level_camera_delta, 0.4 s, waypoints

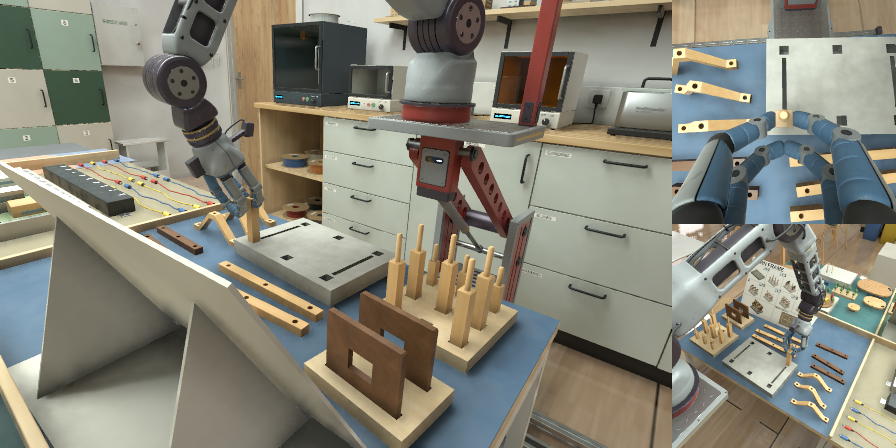R -171 244 717, 30 90 32, 73 0 -69, 12, tips 18 -13 146, 18 15 146, -18 5 143, -18 -5 143. Base. Camera 356, 1 36 93, 100 -3 0

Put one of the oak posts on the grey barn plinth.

R500504500499501500488t500516492i500476489m500487493r500513493 B500500500
